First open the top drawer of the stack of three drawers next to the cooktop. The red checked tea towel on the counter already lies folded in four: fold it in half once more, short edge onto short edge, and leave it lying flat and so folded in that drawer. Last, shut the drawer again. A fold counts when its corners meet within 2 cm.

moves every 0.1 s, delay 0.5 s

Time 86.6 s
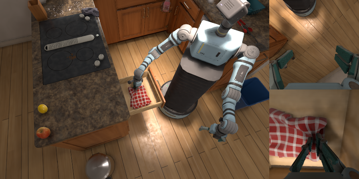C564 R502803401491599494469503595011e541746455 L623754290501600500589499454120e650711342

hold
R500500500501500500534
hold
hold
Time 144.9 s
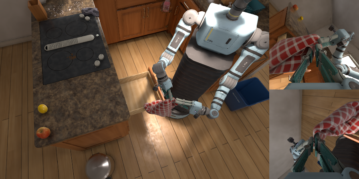C564 R557724343540576449461564566003e556715417 L571732339407499536516409539008e655716368

hold
L500500500
hold
hold
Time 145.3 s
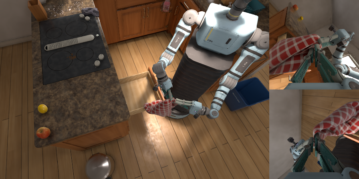C564 R557724343540576450461564566003e556715417 L571732339407499536516409539002e655716368

hold
L500500500500500500497
hold
hold
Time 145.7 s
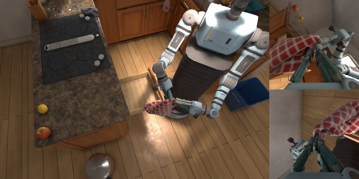C564 R557724343540576449461564566003e556715417 L571732339407499536516409539008e655716368

L501499501500500500505
hold
L500500500
hold
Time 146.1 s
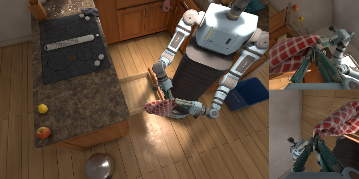C564 R557724343540576450461564566003e556715417 L571732339407499536516409539002e655716368

hold
hold
hold
hold
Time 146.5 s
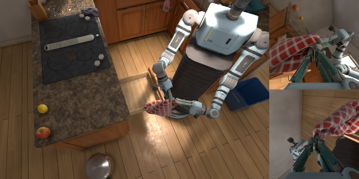C564 R557724343540576450461564566003e556715417 L571732339407499536516409539004e655716368

L500500500499500500495
hold
L500499501500500500500
hold
L501500500
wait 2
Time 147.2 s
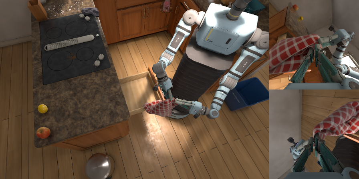C564 R557724343540576450461564566003e556715417 L571732339407499536516410539002e655716368

hold
hold
hold
hold
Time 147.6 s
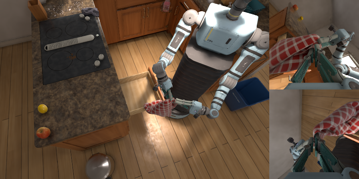C564 R557724343540576450461564566003e556715417 L571732339407499536516410539002e655716368

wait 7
L502499499
L505497498
L507497497
L506497497
L506497497
L506497497
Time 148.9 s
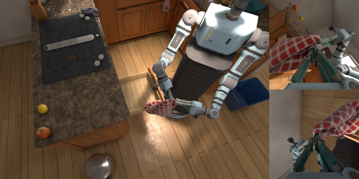C564 R557724343540576449461564566003e556715417 L571732339407499536516410539002e655716368

L504498498
hold
hold
hold
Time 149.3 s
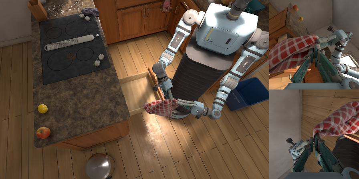C564 R557724343540576449461564566003e556715417 L574731337407499536516410539002e657717368

hold
hold
hold
hold
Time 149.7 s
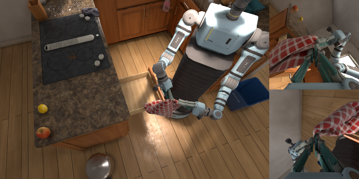C564 R557724343540576449461564566003e557715416 L575730336407499536516410539002e658717367

hold
R500500500
R502506499
R504513499
R505517499
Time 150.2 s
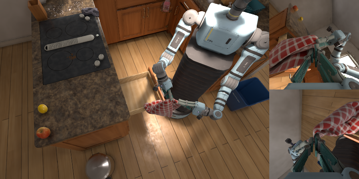C564 R557724343540576449461564566003e557715416 L575730336407499536516410539002e658717367

R505517498
R505517498
R505516498
R503509499
hold
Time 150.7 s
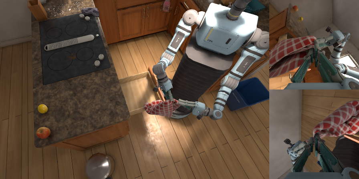C564 R558727342540576450461564566003e558716417 L575730336407499536516410539002e658717367

hold
hold
hold
R500500500500500500522
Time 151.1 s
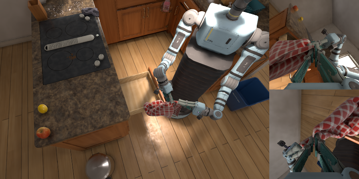C564 R560734341541576450461564566003e561718418 L575730336407499536516410539002e658717367

hold
hold
hold
hold
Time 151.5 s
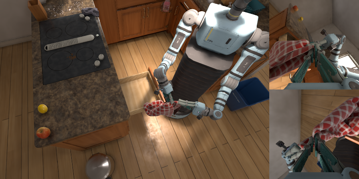C564 R561735341540576449461564566003e562718419 L575730336407499536516410539002e658717367

hold
hold
hold
hold
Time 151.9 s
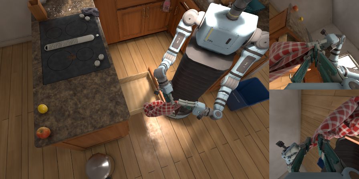C564 R561735341540576450461564566025e562718419 L575730336407499536516410539002e658717367

R495494505
R490487510
R487484513
R487484514500500500500
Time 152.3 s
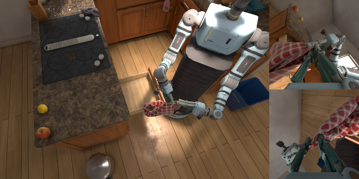C564 R560735341540576450461564566025e562718419 L575730336407499536516410539002e658717367

R487484514
R487484514
R487485513
R488486511
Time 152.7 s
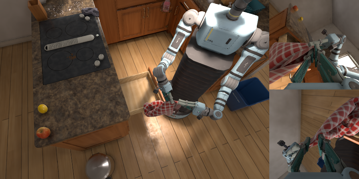C564 R558732343540576449461564566025e559718420 L575730336407499536516410539002e658717367

R493491507
hold
R500500500
hold
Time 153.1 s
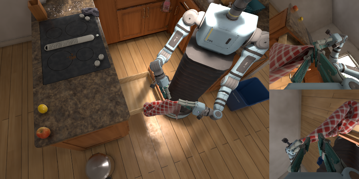C564 R553726349539576449461564566025e552716424 L575730336407499536516410539002e658717367

hold
hold
hold
hold
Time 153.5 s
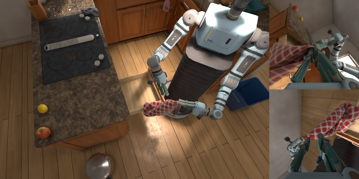C564 R550722352540576449461564566025e547714426 L575730336407499536516410539002e658717367

hold
hold
hold
hold
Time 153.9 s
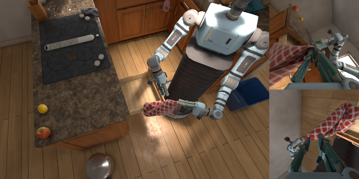C564 R550722352540576449461564566025e547714426 L575730336407499536516410539002e658717367

hold
hold
hold
hold
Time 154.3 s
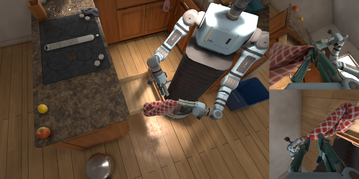C564 R550722352540576449461564566025e547714426 L575730336407499536516410539002e658717367

hold
hold
hold
hold
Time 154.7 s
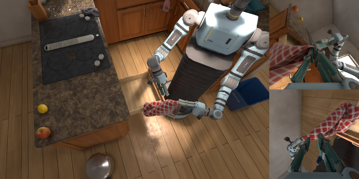C564 R550722352540576449461564566025e547714426 L575730336407499536516410539002e658717367

hold
L501498500499500500500
L506493499496500502500
L512488498492500503500
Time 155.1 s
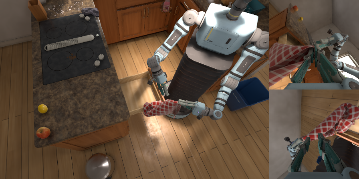C564 R550722352540576449461564566025e547714426 L575730336407499536516410539002e658717367

L515484497489500505500
L516482496488500505500
L516481496488501506500
L516482496489501506500
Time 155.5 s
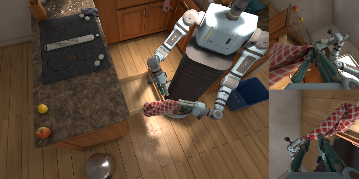C564 R550722352540576449461564566025e547714426 L575730336407499536516410540002e658717367

L517483496488501506500
L517485495487500506500
L518486495487500506500
L519488496486501506500
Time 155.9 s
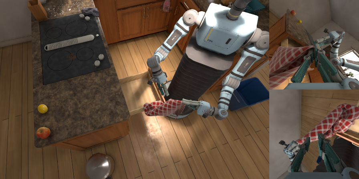C564 R550722352540576449461564566025e547714426 L581723335407501536520419555002e663720368

L518491496484501507500
L517492496484501508500
L517494496483500507500
L517496496483500507500
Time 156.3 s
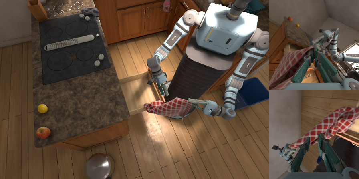C564 R549722352540576449461564566025e547714426 L588717333407500536526430567002e668720367

L518497496483500507500
L518497496483501507500
L517497496483501507500
L517497496484500507500
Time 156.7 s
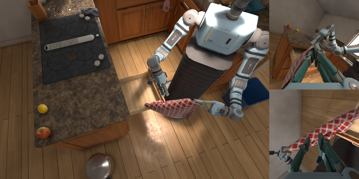C564 R550722352540576449461564566025e547714426 L595713331407500537532449580002e674720365

L515498497486500506500
L513498498488500505500
L508499499492501503500
hold
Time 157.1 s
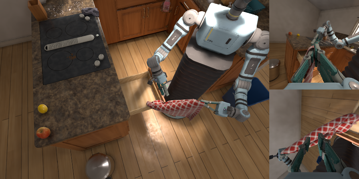C564 R550722352540576449461564566025e547714426 L603711329407500537535475590002e680720364

hold
hold
hold
hold
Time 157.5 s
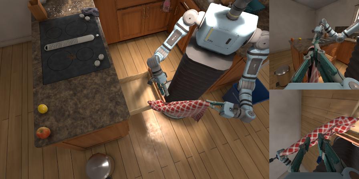C564 R550722352540576449461564566025e547714426 L610710328407500536536497593002e686719363

hold
hold
hold
hold
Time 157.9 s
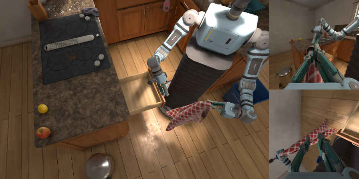C564 R550722352540576449461564566025e547714426 L610710328407501537537500593002e686718363

hold
hold
hold
hold
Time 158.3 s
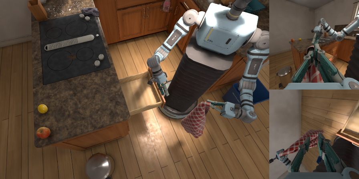C564 R550722352540576449461564566025e547714426 L610710328407501537537500593002e686718363

hold
hold
hold
hold
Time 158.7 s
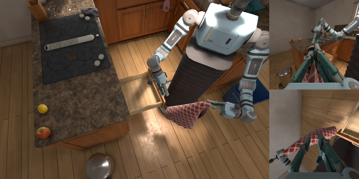C564 R550722352540576449461564566025e547714426 L610710328407501537537500593002e686718363

hold
hold
hold
hold
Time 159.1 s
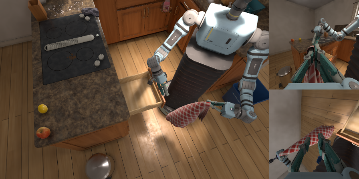C564 R550722352540576449461564566025e547714426 L610710328407501537537500593002e686718363

hold
hold
hold
hold
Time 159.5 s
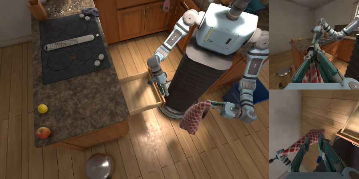C564 R550722352540576449461564566025e547714426 L610710328407501537537500593002e686718363

hold
hold
hold
hold
